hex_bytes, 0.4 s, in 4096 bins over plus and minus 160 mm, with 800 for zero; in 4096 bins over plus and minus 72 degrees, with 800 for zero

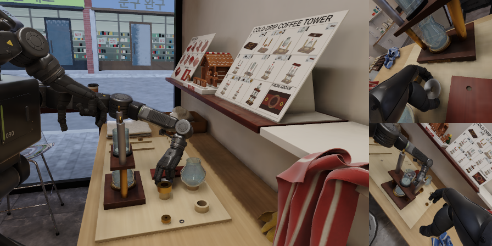R -274 189 641, 0 100 0, 83 0 56, 73, tips 15 3 124, 24 91 125, 6 91 125, -10 41 65, -22 39 59. L -66 493 883, 0 100 0, 57 0 82, 51, tips 15 -14 124, 24 -80 125, 6 -80 125, -10 -40 61, -21 -40 55. Base. Camera 1281, 1 27 96, 100 -2 0

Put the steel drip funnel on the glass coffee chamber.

8008008008008008003DD8008008008008008008008008008008008008008008007FF8016928008008009F18008008008008008008008008008018007E27F27EE7DD800800800
